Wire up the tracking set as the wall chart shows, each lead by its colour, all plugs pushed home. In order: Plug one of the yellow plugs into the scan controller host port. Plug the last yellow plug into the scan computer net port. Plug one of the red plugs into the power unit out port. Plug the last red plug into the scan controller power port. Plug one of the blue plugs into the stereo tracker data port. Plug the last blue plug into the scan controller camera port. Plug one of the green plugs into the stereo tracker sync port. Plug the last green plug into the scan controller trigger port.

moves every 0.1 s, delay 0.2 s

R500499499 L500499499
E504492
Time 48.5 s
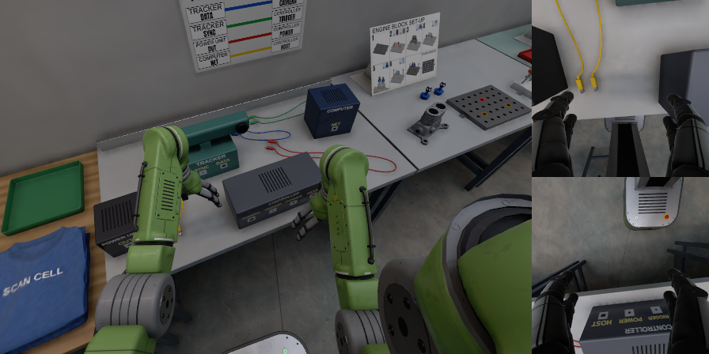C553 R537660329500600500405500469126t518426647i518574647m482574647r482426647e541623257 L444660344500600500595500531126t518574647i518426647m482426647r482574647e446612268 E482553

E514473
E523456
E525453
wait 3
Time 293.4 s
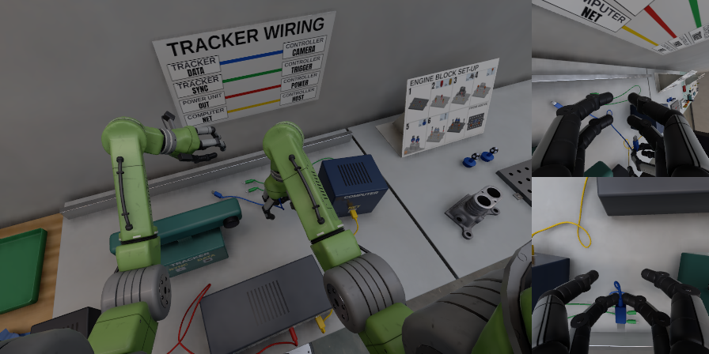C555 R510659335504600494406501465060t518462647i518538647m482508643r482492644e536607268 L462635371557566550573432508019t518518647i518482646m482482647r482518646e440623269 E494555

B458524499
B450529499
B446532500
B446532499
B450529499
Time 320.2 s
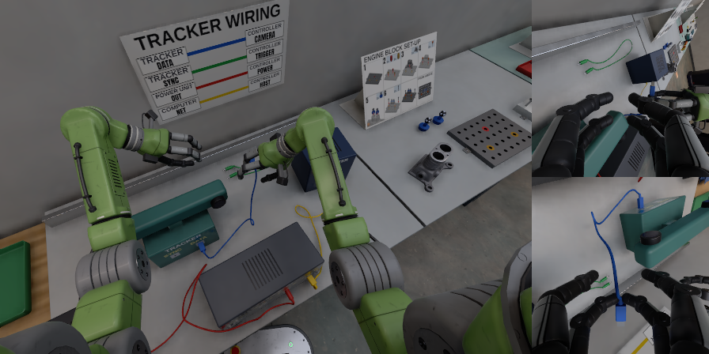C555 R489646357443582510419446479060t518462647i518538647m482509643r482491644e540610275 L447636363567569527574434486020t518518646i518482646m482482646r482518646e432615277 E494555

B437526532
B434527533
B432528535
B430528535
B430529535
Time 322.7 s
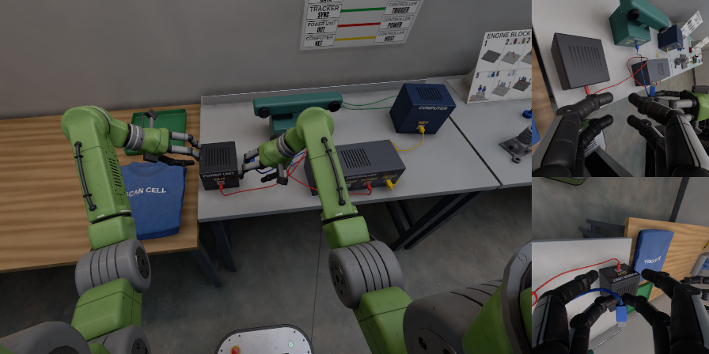C555 R489647357443582510419446479060t518462647i518538647m482509643r482491644e540610276 L447635364567569527574434486020t518518646i518482646m482482646r482518646e432615278 E494555

hold
hold
hold
R515507495500500497500
R530515493499500494500
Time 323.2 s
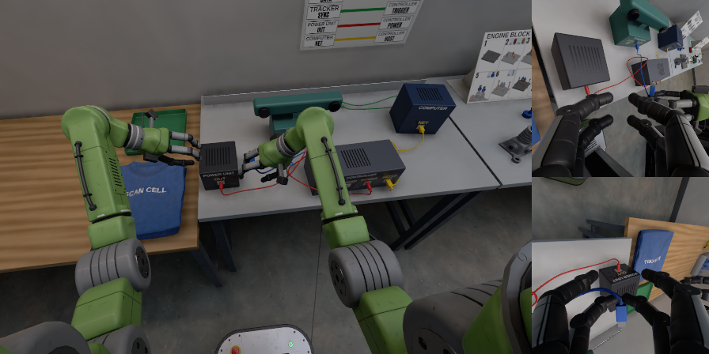C555 R489647357443582510419446479060t518462647i518538647m482509643r482491644e540610276 L447636364567569527574434486020t518518646i518482646m482482646r482518646e432615278 E494555

R542523491498500491500
R548526491498500488500
R551529490497500486500
R551529490497501484500
R551529490497501483500
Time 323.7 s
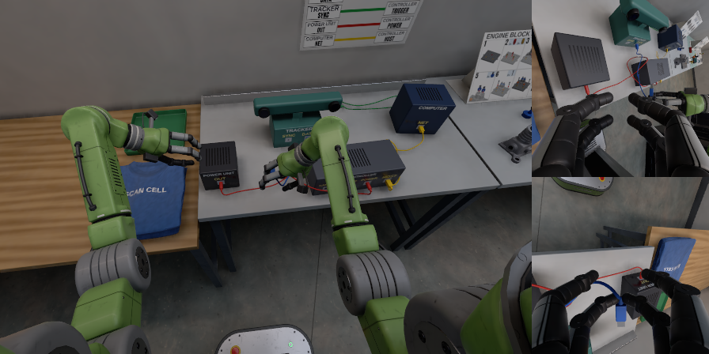C555 R509658353457590508411459480060t518462647i518538647m482509643r482491644e544612272 L447636364567569527574434486020t518518646i518482646m482482646r482518646e432615278 E494555

R551529490497501483500
R551529490497500483500
R551528490497500483500
R551529490498500484500
R550528490498501486500
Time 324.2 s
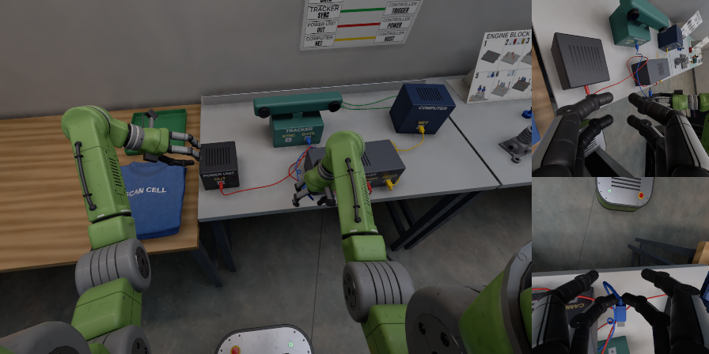C555 R536674349484599503403485482060t518462647i518538647m482509643r482491644e546616270 L447636364567569527574434486020t518518646i518482646m482482646r482518646e432615278 E494555

R544525491498501488500
R535519493499500491500
R520511496
hold
hold
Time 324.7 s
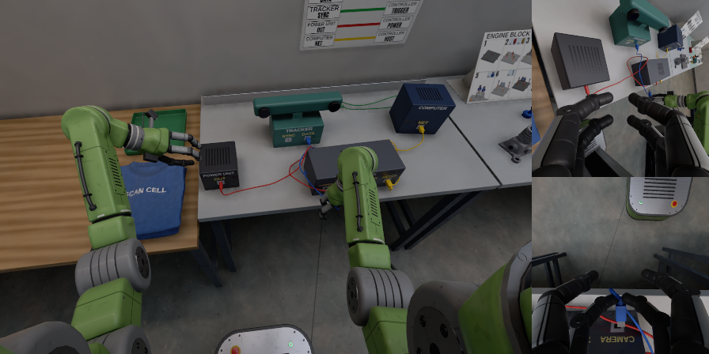C555 R556685345501600500401501483060t518462647i518538647m482509643r482491644e548620268 L447636364567569527574434486020t518518646i518482646m482482646r482518646e431615278 E494555

hold
hold
L514506501500498501500
L528514503499495502500
L541522504498492503500
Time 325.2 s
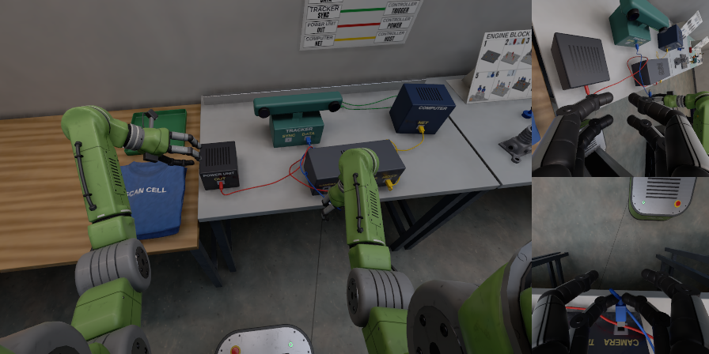C555 R556685345501600500401501483060t518462647i518538647m482509643r482491644e548621268 L449636365566569528574434486020t518518646i518482646m482482646r482518646e433615278 E494555

L547524505498490503500
L550526505499488503500
L550527506499486504500
L550527506499485504500
L549527506499485503500
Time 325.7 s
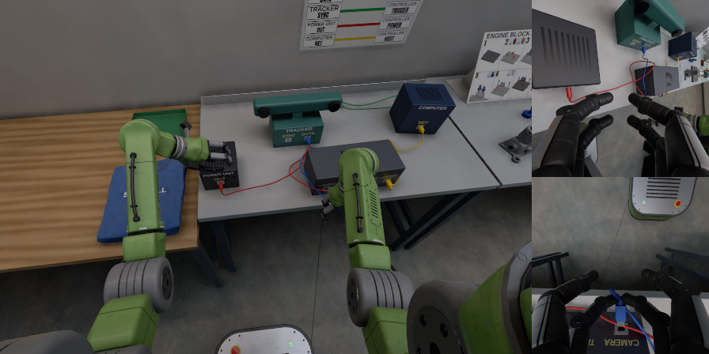C555 R556685345501600500401501483060t518462647i518538647m482509643r482491644e548621268 L472649368557574536579439503020t518518646i518482646m482482646r482518646e444623271 E494555

L549526505500485502500
L550527505501484502500
L550527505501485502500
L550527506502486502500
L548528507502487501500
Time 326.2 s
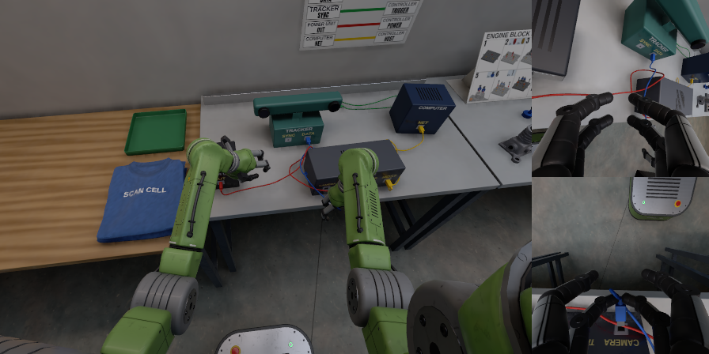C555 R556685345501600500401501483060t518462647i518538647m482509643r482491644e548621268 L497664372542577548578443524020t518518646i518482646m482482646r482518646e454627267 E494555

L545528509502488500500
L535526511501492500500
L524523511501496500500
L512514507
hold
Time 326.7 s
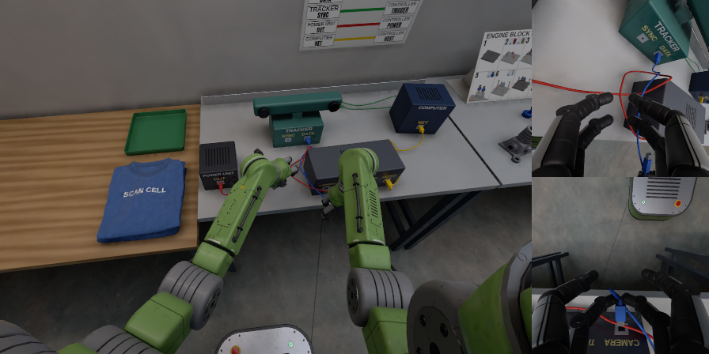C555 R556685345501600500401501483060t518462647i518538647m482509643r482491644e548621268 L516678378532577555574443536020t518518646i518482646m482482646r482518646e464626273 E494555

hold
hold
hold
L499499500
L498499500
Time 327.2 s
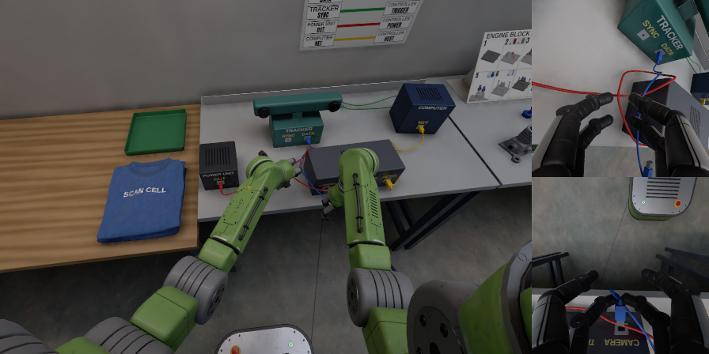C555 R556685345501600500401501483060t518462647i518538647m482508643r482491644e548621268 L517679378533577555574443536020t518518646i518482646m482482646r482518646e465626273 E494555

hold
hold
hold
L502506504
L505513510
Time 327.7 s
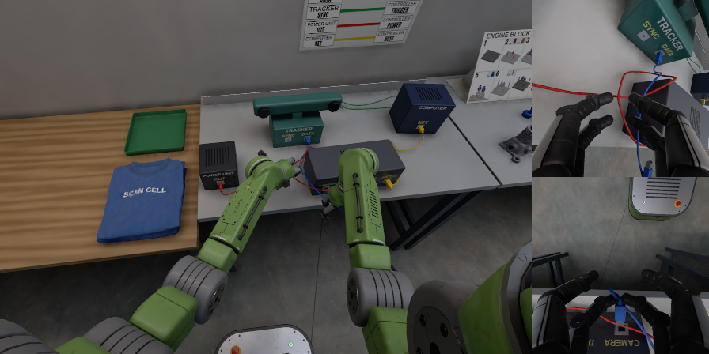C555 R556685345501600500401501483060t518462647i518538647m482508643r482491644e548621268 L517679378532577555574443536020t518518646i518482646m482482646r482518646e465626273 E494555

L506515511
L505512509
L502506504
L500501500
L499499498
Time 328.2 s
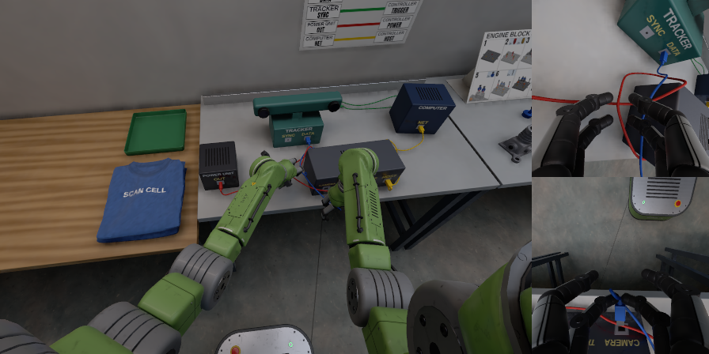C555 R556685345501600500401501483060t518462647i518538647m482508643r482491644e548621268 L519685383533577555574443536020t518518646i518482646m482482646r482518646e467623279 E494555

hold
Lm500509500r500491500
Lm500518493r500482493
Lm500518493r500482493
Lm500516492r500484492
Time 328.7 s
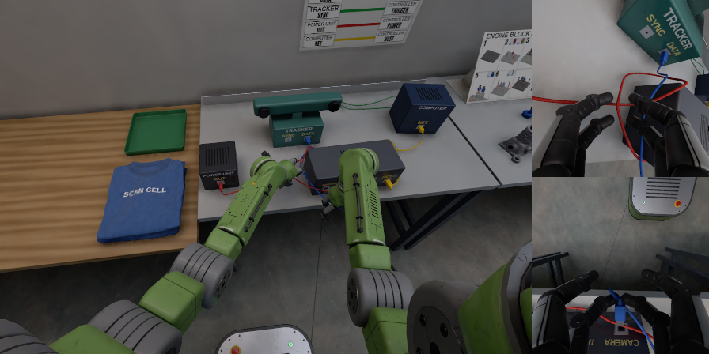C555 R556685345501600500401501483060t518462647i518538647m482508642r482491644e548621268 L520685383533577555574443536020t518518646i518482646m482490645r482511645e467623279 E494555

Lm500515492r500485492
hold
hold
Lm500515492r500485492
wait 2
L499508499
L499517499
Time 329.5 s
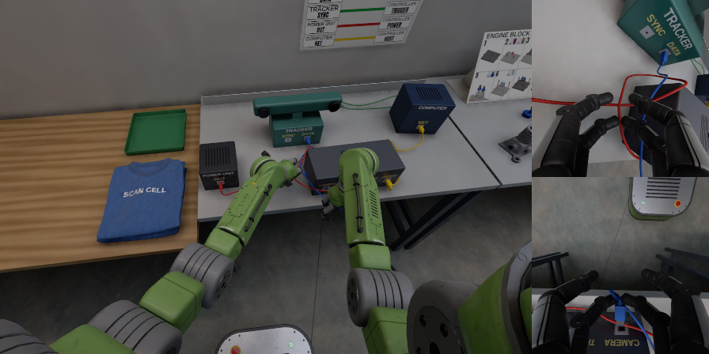C555 R556685345501600500401501483060t518462647i518538647m482508642r482491644e548621268 L520685383532577555574443536020t518518646i518482646m482492644r482509644e467623279 E494555

L499522498
L499520499
L499513499
hold
hold
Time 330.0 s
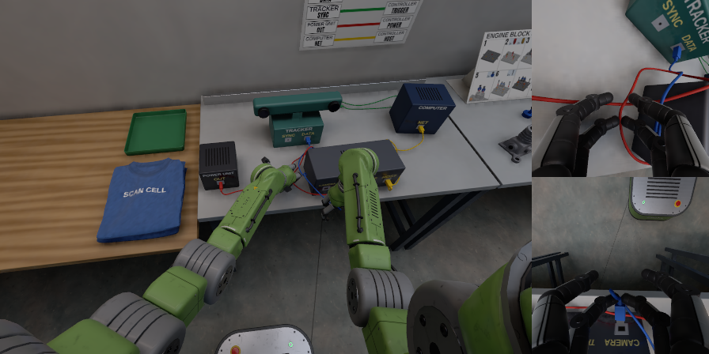C555 R556685345501600500401501483060t518462647i518538647m482508642r482491644e548621268 L519694383532577555574443536020t518518646i518482646m482492644r482509644e468623281 E494555

hold
hold
R498505507500499497500
R497511515500498495500
R496511518501498495500
R497509514501499496500 Lr500485492
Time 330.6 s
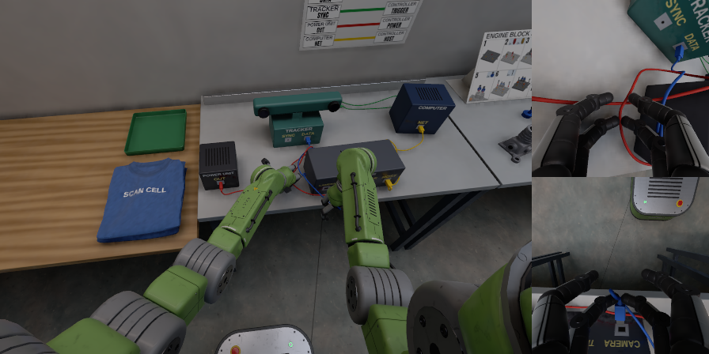C555 R555688348505600500402504482060t518462647i518538647m482508642r482491644e547621272 L519694383532577555574443536020t518518646i518482646m482492644r482509644e468623281 E494555

R497504507
hold
hold
hold
Lm500515492
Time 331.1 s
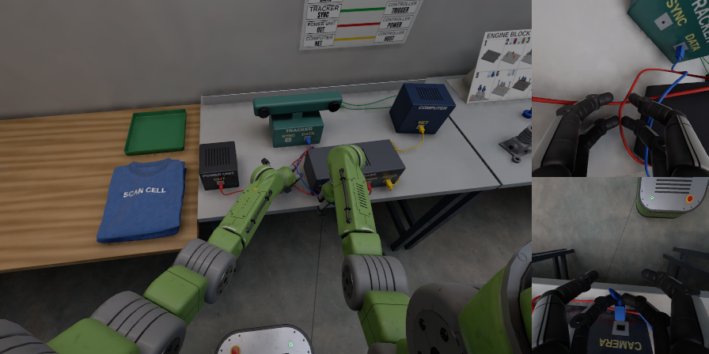C555 R555690352508600500402508481060t518462647i518538647m482508642r482491644e547621274 L519694383532577555574443536020t518518646i518482646m482492644r482509644e468623281 E494555

hold
R499500499
R498500499
hold
hold
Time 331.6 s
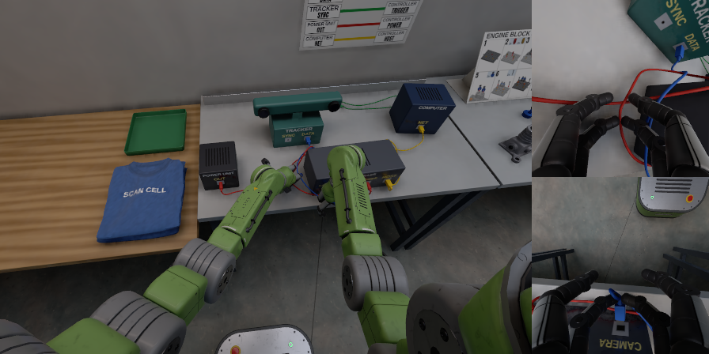C555 R555690352508600500402508481060t518462647i518538647m482508642r482491644e547621274 L519694383532577555574443536020t518518646i518482646m482492644r482509644e468623281 E494555

hold
R499499501
R498499503501500499500
R498498504
R498498504
R499499504
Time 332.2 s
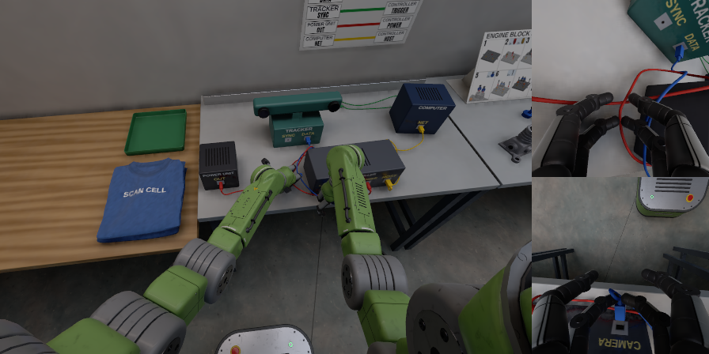C555 R554690353509600501402509481060t518462647i518538647m482508642r482491644e546621275 L519694383532577555574443536020t518518646i518482646m482492644r482509644e468623281 E494555

R499499504
R499499503
R498498503
R498498503
hold
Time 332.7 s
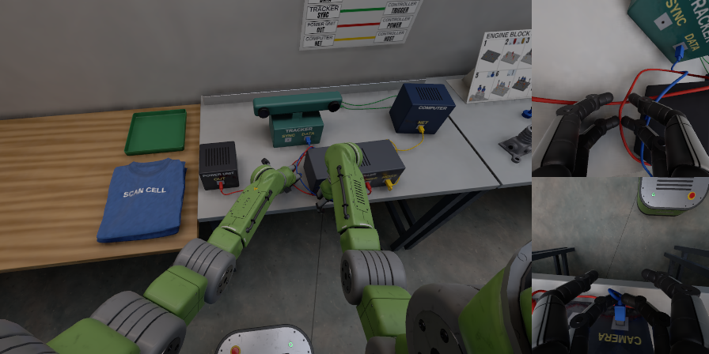C555 R554690355509600501402509481060t518462647i518538647m482508642r482491644e546621278 L519694383532577555574443536020t518518646i518482646m482492644r482509644e468623281 E494555

hold
hold
hold
hold
hold
R498499502
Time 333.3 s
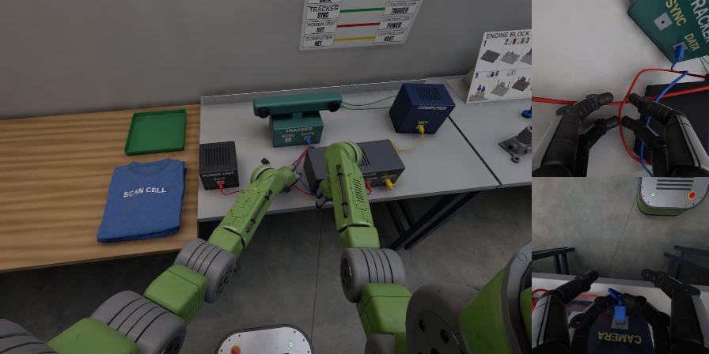C555 R554690356509600501402509481060t518462647i518538647m482508642r482490644e546621278 L519694383532577555574443536020t518518646i518482646m482492644r482509644e468623281 E494555

R498500503
R498499504
R497497506
R497497507
R497497508
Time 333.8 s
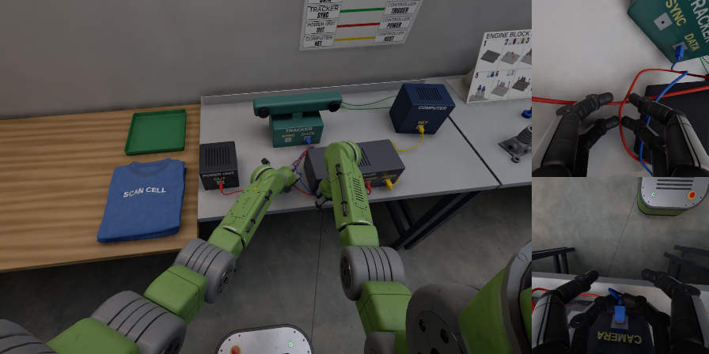C555 R554690357509600501402509481060t518462647i518538647m482508642r482491644e546620280 L519694383532577555574443536020t518518646i518482646m482492644r482509644e468623282 E494555

R497496509
R497495510 L499500500
R497495510
hold
hold
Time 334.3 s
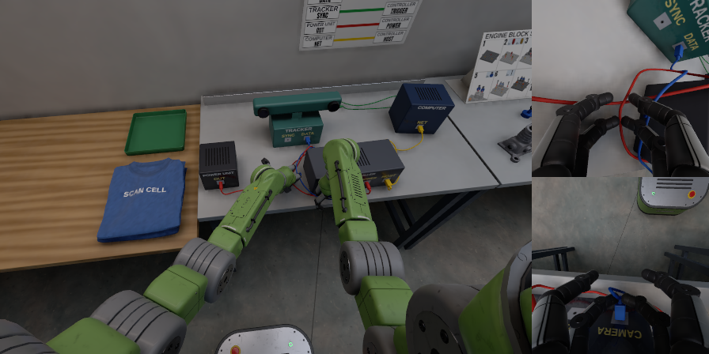C555 R553690359509600500402509481060t518462647i518538647m482508643r482491644e546620282 L519694384532577555574443536020t518518646i518482646m482492644r482509644e468623282 E494555

R498497504
R498498501
R499499499
R499499498
R499499498
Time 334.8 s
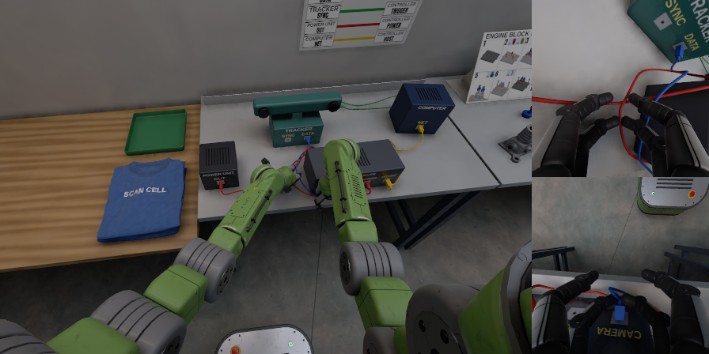C555 R553690358509600501402509481060t518462647i518538647m482508643r482491644e546620281 L519694383532577555574443536020t518518646i518482646m482492644r482509644e468623282 E494555

hold
hold
Rm500510500r500492499
Rm500508499
Rm500508498r500492498
Rm500512501r500489500
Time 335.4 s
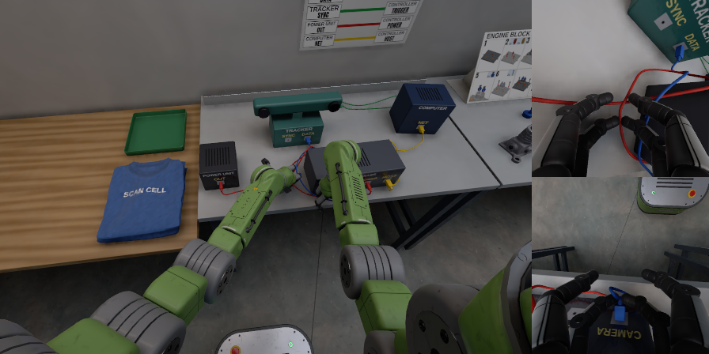C555 R553690357509600501402509481060t518462647i518538647m482511642r482488643e546620279 L519694383532577555574443536020t518518646i518482646m482492644r482509644e468623281 E494555

Rm500508504r500493503
Rm500503504r500496504
Rm500500503r500500503
hold
hold
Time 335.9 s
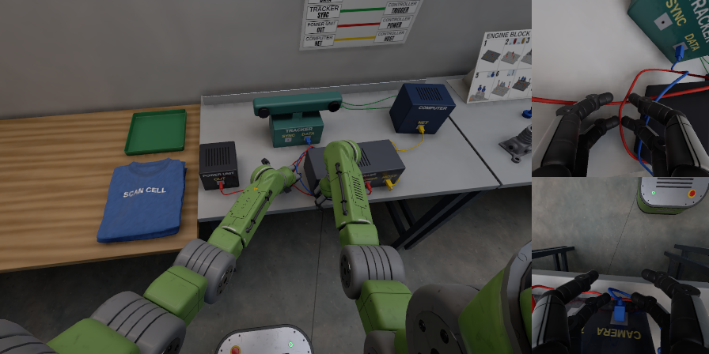C555 R553690357509600501402509481060t518462647i518538647m482522645r482477646e546620279 L519694383532577555574443536020t518518646i518482646m482492644r482509644e468623281 E494555

Rm500499501r500501500
hold
hold
Lm500490503r500509503
hold
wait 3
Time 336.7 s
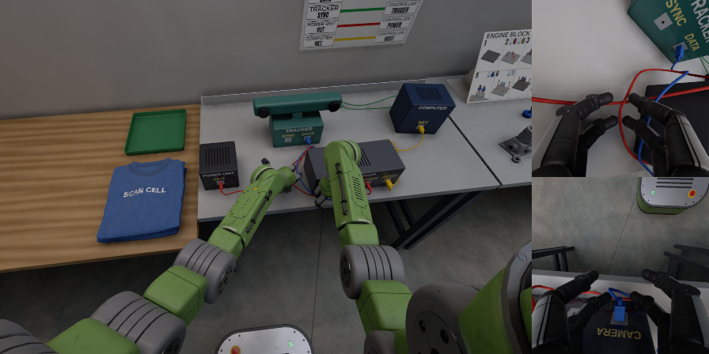C555 R553690357509600501402509481060t518462647i518538647m482521647r482479646e546620279 L519694383532577555574443536020t518518646i518482646m482485646r482515646e468623281 E494555

hold
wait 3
L495486498502504504500
L489474496503510508500
R499499498 L481470495506519516500e490506490
L475474493508527522500e490505492
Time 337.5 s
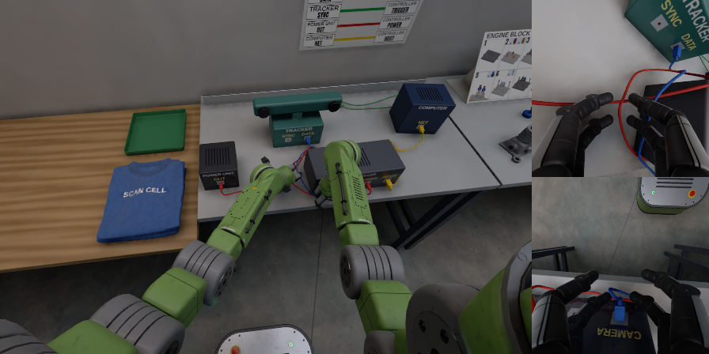C555 R553690357509600501402509481060t518462647i518538647m482521647r482479646e546620279 L518689382532577555579446530020t518518646i518482646m482482646r482517646e467624279 E494555

L472478493508532525500e490503494
L472480494508533526500e491501497
L473483494507533526500e492501498
L475483494507534526500
L475484493506535525500
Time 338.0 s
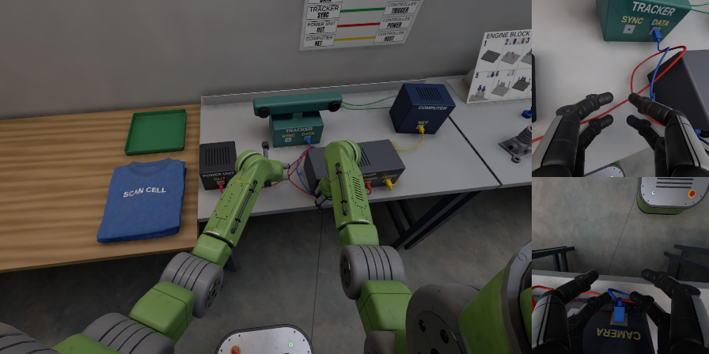C555 R554690357509600501402509481060t518462647i518538647m482521647r482479646e546620279 L505679380526582551596484477020t518518646i518482646m482482646r482517646e462626275 E494555

R499497497 L476484494506535524500
R497488490501500501500 L477485494505535524500
R493477483501500502500 L477485494505535524500
R481470483500499507500 L478485494504536523500
R467467488500499513500 L478485494504536522500
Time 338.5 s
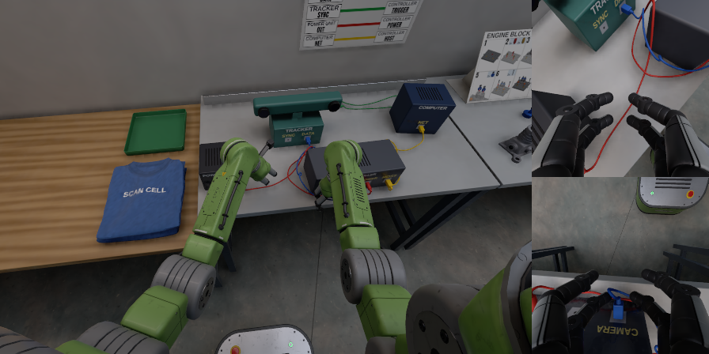C555 R552686354507600502402508481060t518462647i518538647m482521647r482478646e546620275 L493671377520587546562525426020t518518646i518482646m482482646r482517646e459626274 E494555

R458468494501498517500 L478485495503536522500
R455470498501498518500 L479487495502536522500
R455472500501498519500 L479487495502536521500
R455472501501497520500 L480486495501537520500
R456472500501497521500 L480486495501537520500
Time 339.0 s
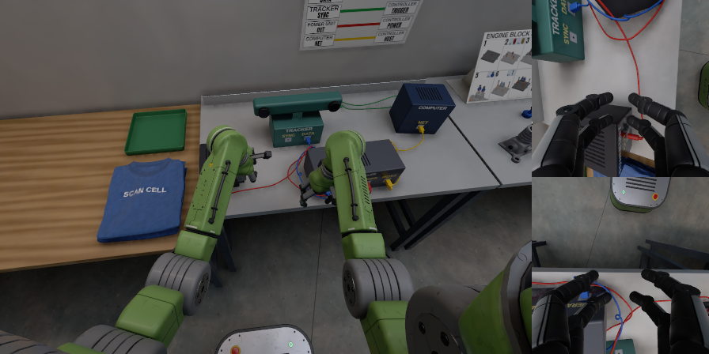C555 R532670352481598505404482478060t518462647i518538647m482521647r482478646e545615271 L482664374513591540493541409020t518518646i518482646m482482646r482517646e457624276 E494555

R457473499501497521500 L480486495500537520500
R457473499502498521500 L479486494500538520500
R456473499502498521500 L479485494499538519500
R454473500502498521500e499498501 L478486494498538518500e496498508
R454472500503498520500 L479486495498538517500
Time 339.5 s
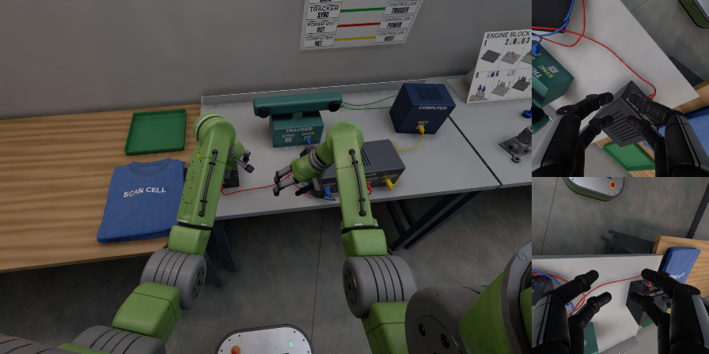C555 R509656352448585506417451473060t518462647i518538647m482521647r482479646e545612271 L471658372505594535427527438020t518518646i518482646m482482646r482517646e455622277 E494555

R454472500503498519500 L478486495497538517500
R455472500502498517500 L478485494496538517500
R460477499502499513500 L478485494496539517500
R469481499502499510500 L477485494496539516500
R483489499 L475484493495539515500
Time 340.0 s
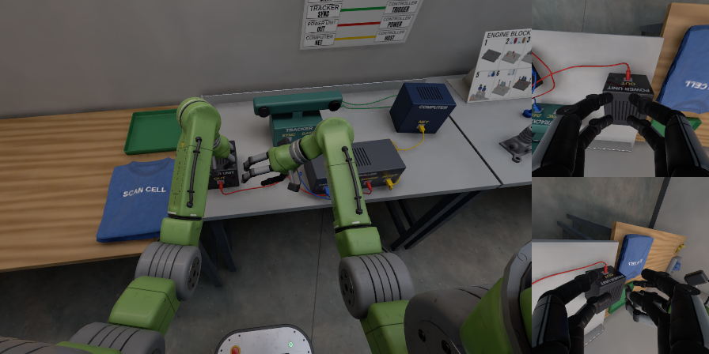C555 R486642352426567507435431468060t518462647i518538647m482521647r482479646e542611272 L460650369498596528400499499020t518518646i518482646m482482646r482517646e453620280 E494555

R494495499 L474483493494539515500
L472482493494539514500
R500500499 L472481493493538513500
L474482493494533512500
L478485493495526509500
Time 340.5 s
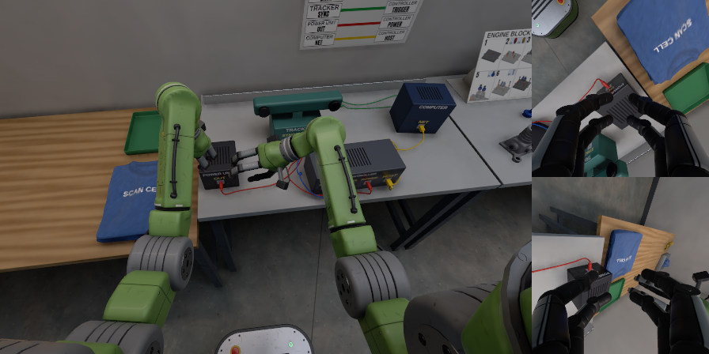C555 R481639352423563507439428467060t518462647i518538647m482521647r482479646e542611272 L446641366492597522426479564020t518518646i518482646m482482646r482517646e449617283 E494555

L486490495497515505500
hold
hold
hold
hold
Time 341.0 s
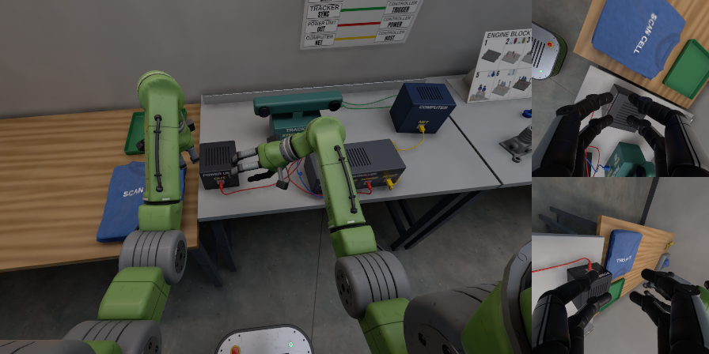C555 R482639352423563507439428467060t518462647i518538647m482521647r482479646e542611272 L440637364489597520446477581020t518518646i518482646m482482646r482517646e448615285 E494555

hold
R501499498 L501500498
hold
hold
hold
B501499499
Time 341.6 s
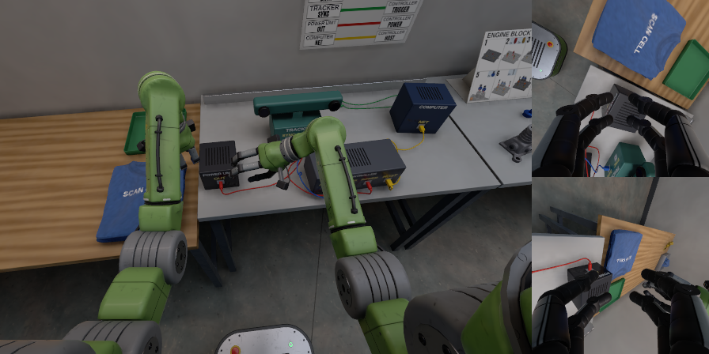C555 R482639352423563507439428467060t518462647i518538647m482521647r482479646e542611272 L440637364489597520446477581020t518518646i518482646m482482646r482517646e448615284 E494555

B505498498
B510495495
B516492493
B521489490
B526487488
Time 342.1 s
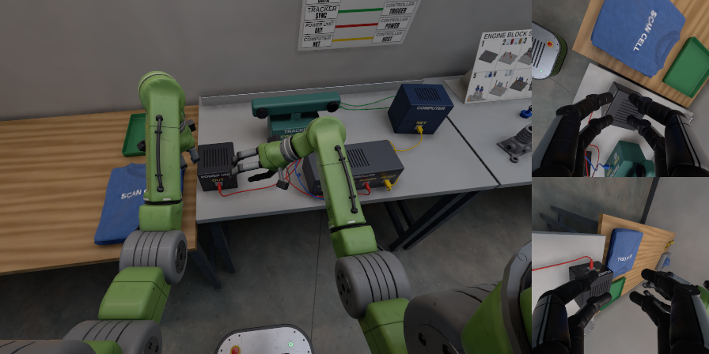C555 R482639353423563507439428467060t518462647i518538647m482521647r482479646e543611274 L441637365489597520445477581020t518518646i518482646m482482646r482517646e448615286 E494555

B531484485
B536482482
B540480480
B543478479
B547475477
